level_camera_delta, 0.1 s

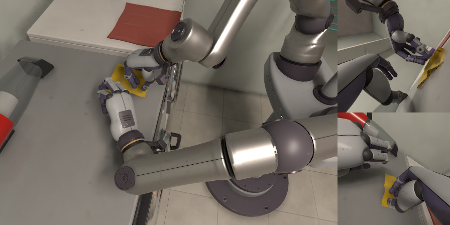R -61 530 455, -6 100 4, -89 -7 45, 12, tips 17 37 136, 24 66 138, 5 66 138, -11 30 88. L -145 508 386, -62 44 64, 0 83 -56, 40, tips 17 -23 137, 25 -80 138, 6 -80 138, -11 -31 88. Camera 574, 4 83 56, 100 -5 0

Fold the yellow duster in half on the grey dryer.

R501501498500503500501t500500500i500500500m500501500r500500500 L500500500500500500501t500501499i500500500m500500500r500500500
